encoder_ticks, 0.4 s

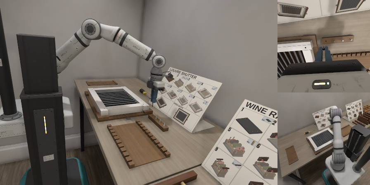R joints 121 40 75 0 65 -30, -264 -547 115, 0 1 -100, -100 1 0, 8. Torso joints 429. Base. Camera -984 -59 445, 83 -45 -32, -45 -89 9
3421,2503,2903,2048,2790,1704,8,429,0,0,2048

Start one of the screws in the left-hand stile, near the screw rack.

3367,2433,3001,2055,2762,1754,0,429,0,0,2048
